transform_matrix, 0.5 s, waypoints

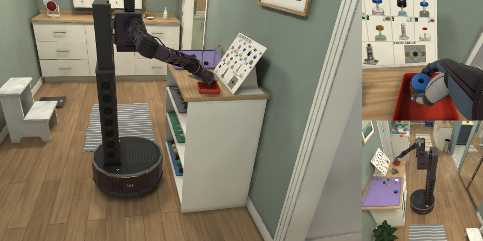R 470 -318 911, 31 52 -79, 87 -49 2, 40, tips 13 15 105, 20 66 105, 6 68 105, -8 36 47, -18 35 43. Base. Camera -31 -1793 1463, 20 86 -46, 98 -21 5
matrix: 0.383 0.870 0.312 0.470 0.695 -0.493 0.522 -0.318 0.608 0.017 -0.794 0.911; gripper: 0.040; thumb: 0.013 0.015 0.105; index: 0.020 0.066 0.105; middle: 0.006 0.068 0.105; ring: -0.008 0.036 0.047; little: -0.018 0.035 0.043
base: 0.000 0.000 0.000

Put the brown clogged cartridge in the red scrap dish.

matrix: 0.372 0.879 0.298 0.470 0.708 -0.477 0.521 -0.317 0.600 0.017 -0.800 0.898; gripper: 0.041; thumb: 0.014 0.013 0.105; index: 0.020 0.068 0.105; middle: 0.006 0.070 0.105; ring: -0.008 0.036 0.046
